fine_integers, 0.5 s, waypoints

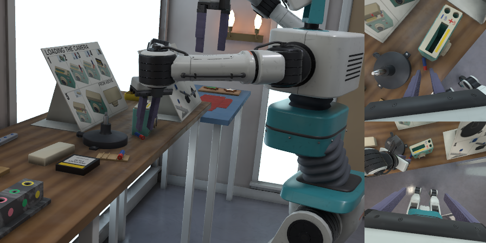R 370 44 311, 0 0 -100, 0 -100 0, 128. L 504 191 50, 22 -10 -97, -39 -92 0, 29. Base. Camera -347 1300 430, 52 -82 -25, -83 -55 8
36988,4371,31112,-31415,-1,-6,12800,50432,19101,4955,30085,-6064,3656,2910,0,0,0

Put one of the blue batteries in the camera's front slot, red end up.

36995,4358,31106,-31413,-1,2,12800,50859,18937,1600,30107,-6073,3705,2910,-22,0,-2
